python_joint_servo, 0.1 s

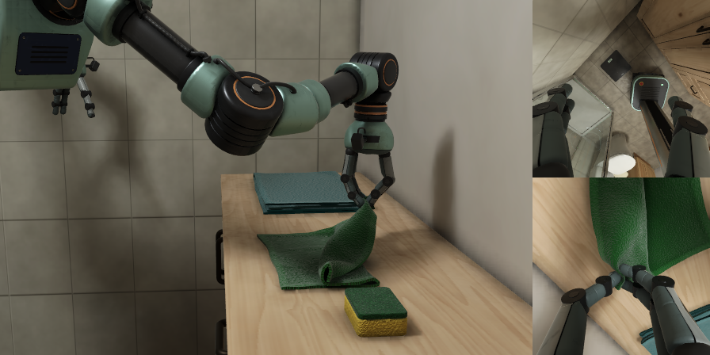R joints 16 48 88 -130 104 71, 469 -501 92, 0 3 -100, -31 95 3, 0, tips 0 -9 145, 12 5 147, -12 5 147. L joints -25 136 122 -62 45 -59, 411 361 216, 0 0 -100, 0 -100 0, 126, tips 0 75 145, 12 -74 147, -12 -74 147. Torso joints 818. Camera -521 -1102 348, 75 64 -19, 65 -76 0
right.servo_j([0.276, 0.841, 1.531, -2.276, 1.822, 1.237])
right.gripper.move(0.000)
right.move_thumb(0.000, -0.009, 0.145)
right.move_index(0.012, 0.005, 0.147)
right.move_middle(-0.012, 0.005, 0.147)
left.servo_j([-0.439, 2.377, 2.130, -1.088, 0.785, -1.026])
left.gripper.move(0.126)
left.move_thumb(0.000, 0.075, 0.145)
left.move_index(0.012, -0.074, 0.147)
left.move_middle(-0.012, -0.074, 0.147)
torso.move(0.818)

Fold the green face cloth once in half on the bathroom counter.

right.servo_j([0.210, 0.885, 1.703, -2.201, 1.858, 1.243])
right.move_thumb(0.000, 0.019, 0.128)
right.move_index(0.012, -0.018, 0.134)
right.move_middle(-0.012, -0.018, 0.133)
left.servo_j([-0.441, 2.378, 2.128, -1.087, 0.784, -1.027])
